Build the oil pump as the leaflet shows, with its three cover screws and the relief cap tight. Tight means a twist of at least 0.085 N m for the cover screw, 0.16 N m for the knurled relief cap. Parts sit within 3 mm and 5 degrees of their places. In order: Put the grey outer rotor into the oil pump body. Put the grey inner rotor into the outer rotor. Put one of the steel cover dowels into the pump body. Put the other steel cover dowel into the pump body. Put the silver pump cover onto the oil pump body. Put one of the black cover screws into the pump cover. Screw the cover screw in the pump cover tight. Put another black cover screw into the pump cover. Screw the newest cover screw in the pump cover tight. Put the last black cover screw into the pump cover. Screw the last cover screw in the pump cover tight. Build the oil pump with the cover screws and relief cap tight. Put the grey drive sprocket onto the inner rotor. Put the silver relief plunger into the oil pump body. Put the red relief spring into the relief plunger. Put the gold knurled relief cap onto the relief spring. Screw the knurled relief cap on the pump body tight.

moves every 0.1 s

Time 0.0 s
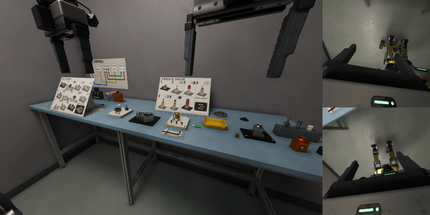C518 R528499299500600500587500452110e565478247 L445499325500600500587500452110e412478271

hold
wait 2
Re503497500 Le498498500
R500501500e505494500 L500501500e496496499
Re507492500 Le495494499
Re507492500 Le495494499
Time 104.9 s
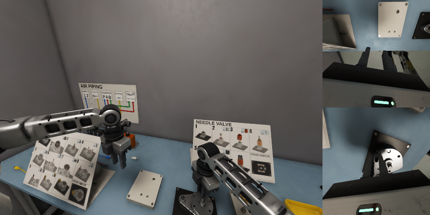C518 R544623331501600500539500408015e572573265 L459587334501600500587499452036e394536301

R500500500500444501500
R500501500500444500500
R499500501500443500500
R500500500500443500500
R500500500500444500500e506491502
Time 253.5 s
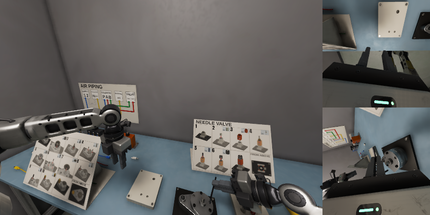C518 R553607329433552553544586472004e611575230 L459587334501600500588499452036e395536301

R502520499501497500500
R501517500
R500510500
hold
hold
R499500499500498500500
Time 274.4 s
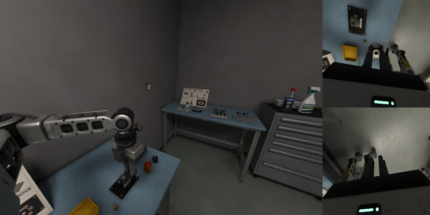C518 R602588255500600500587500451014e625536186 L471588327500600500586500450019e402536309

hold
L500500500
B499500501
B494500507
B484500518
B473499532
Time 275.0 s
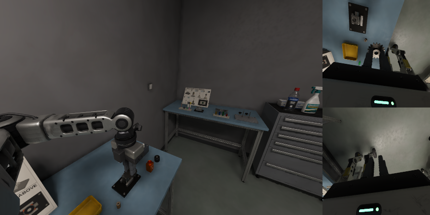C518 R602588254500600500587500451014e624536186 L471588327500600500586500450019e401536309

R498499499 B462498545
L498499499 B452498556
B444497564
R499499500 B439496570
B436496575
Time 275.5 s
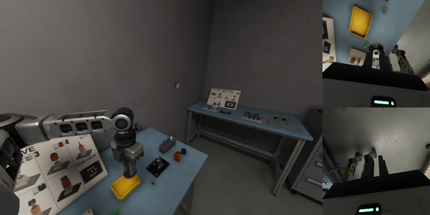C518 R602588255500600500587500451014e625536187 L471588327500600500586500450019e402536309

L500499499 B435495577
B436495576
B439496572
B444497566
B451497558
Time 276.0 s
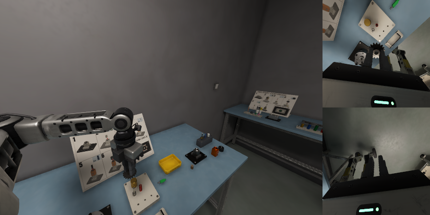C518 R602588255500600500587500451014e625536187 L471588327501600500586500450019e401536309

B459498548
L502500501 B469499537
R501501500 L502500501 B480499524
R501501500 B491500511
R502501500 L503500501 B499500507
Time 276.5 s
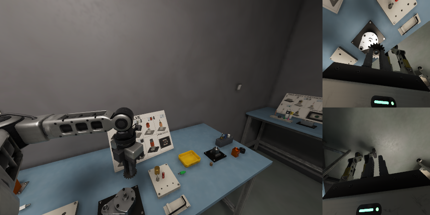C518 R602588255500600500587500451014e625536187 L471588327500600500586500450019e402536309

B501500515
L500501501 B500500528
L498500499 B499500541
B500500551
R500500501 B500500560
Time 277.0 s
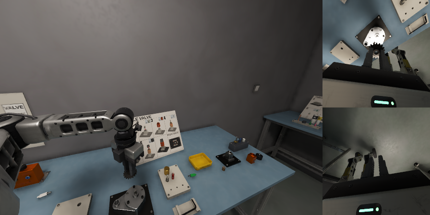C518 R602588255500600500587500451014e625536187 L471588327500600500586500450019e402536309

L500500501 B500500567
L499500500 B499500573
R499500500 L499500500500499500500 B500500577
B500500579
L500500500 B500500578
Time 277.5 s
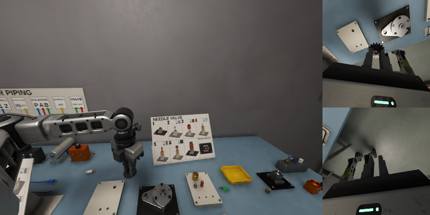C518 R602588255500600500587500451014e625536187 L471588327500600500587500450019e401536309

B500500575
B500500570
B500500564
B500500556
B500500546
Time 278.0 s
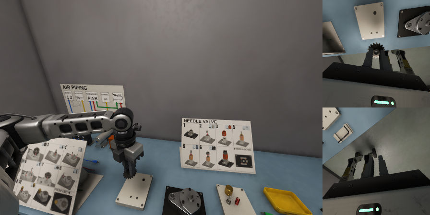C518 R602588255500600500587500451014e625536189 L471588327500600500587500450019e400536307

B500500535
R501500499 L501500500 B500500523
B500500511
R500500499 L502500500500501500500
R500500499 L501499500
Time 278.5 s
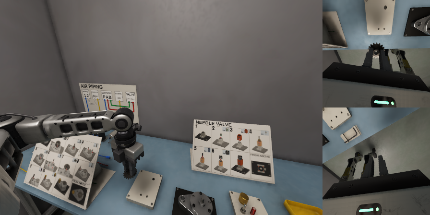C518 R602588255500600500587500451014e625536186 L472588327500600500587500450019e402536309

hold
hold
hold
L510502499500499500500
L521506498500498500500
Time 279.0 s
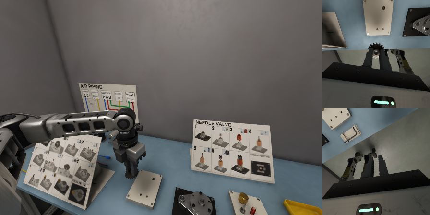C518 R602588255500600500587500451014e625536186 L474588327500600500587500450019e403536310

L535509497500496500500
L544511496500495500500
L550513496500495500500
L553514496500495500500
L554514496500495499500e553502523
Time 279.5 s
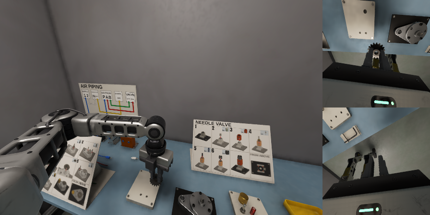C518 R602588255500600500587500451014e625536186 L496594325500600499590500457019e424538325

L553513496501494499500
L553512497501494499500
L553513496500495500500
L553513497500495500500
L552513497500494499500
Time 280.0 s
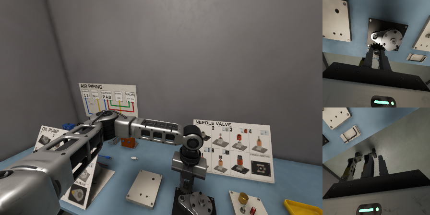C518 R602588255500600500587500451014e625536186 L527602324499600500595501468019e454541331

L549516497500495499500
L542519497501496499500
L525521498e524507495
L508520499500499499500
L500511501
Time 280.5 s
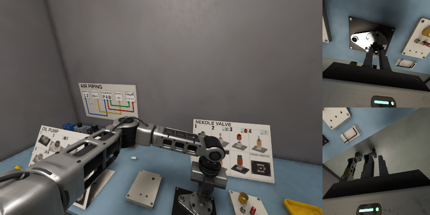C518 R602588255500600500587500451014e625536186 L542612322500600500596500473019e471546329

L499504501500500500500
hold
hold
L499502500
L499504500500501500500
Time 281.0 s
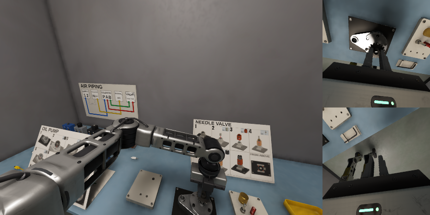C518 R602588255500600500587500451014e625536186 L542613322500600500596500473019e471546329

L499504500
hold
L500500500
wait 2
L500501500500499500500
L501503500
L500504500
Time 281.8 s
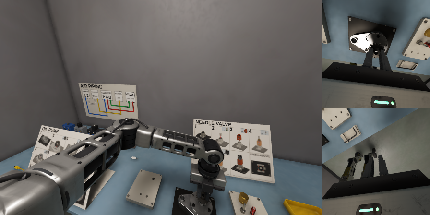C518 R602588255500600500587500451014e625536186 L542614323500600500596500473019e471547329

L500504500
L500506500
L500509500
L500508500
L500506500
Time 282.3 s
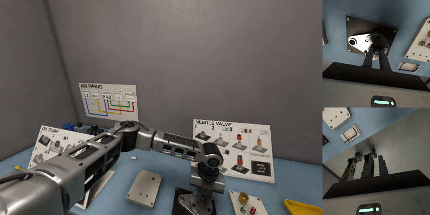C518 R602588255500600500587500451014e625536186 L542618323500600500596500473019e471549329

hold
hold
L500501500500500500514
L500501500500500500511
R500500502 L500499500
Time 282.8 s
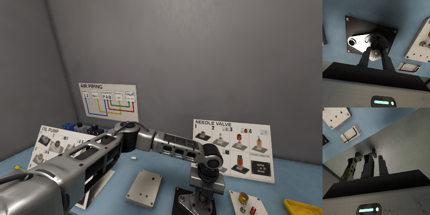C518 R602588255500600500587500451014e625536186 L542619323500600500596500473031e471550329

R497503509500502500500 L500491499
R495507519500504500507 L498480500
R492513532500507500500 L492468501
R489517543500509500500 L483462503500501500500
R488518548500511500500 L469467505499502501500
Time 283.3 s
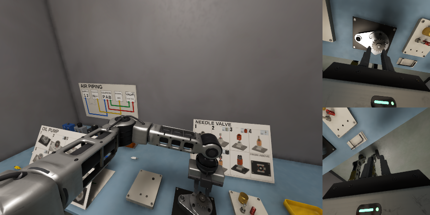C518 R599593267500600500582500443021e626538201 L538606323501600501596500472030e466544330

R487518550501511500500 L458476508499503501500e459485505
R487519550501511500500 L452484508500504500500e451486503
R487519550501511500500e489508551 L449489508500505500500
R488519549500511500500e486505549 L448491508500504501500e448497494
R488518550501511500500 L449490509500504501500e448497491
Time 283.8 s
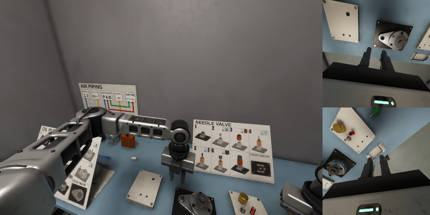C518 R592603294500600499569500428021e622542229 L513598327501600501594500466030e441538330

R487519549501511500500 L447493508499504501500
R487518550501511500500 L448490508499504500500
R488519547501510499500 L448490508500504500500
R490519542501509499500 L449491508500504501500
R493520527501506500500 L450491507500504501500
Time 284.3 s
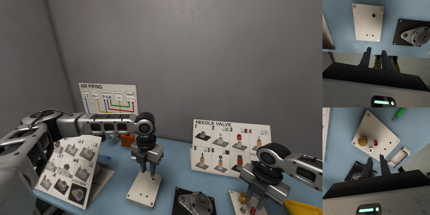C518 R585613318500600499554499416021e608548251 L485593331501600500591500459030e414537319

R497518512 L450491507500504501500
R501511503 L451490507500504500500
R501503501 L455491507500504500500
L465494506500503501500
L477496504500502501500
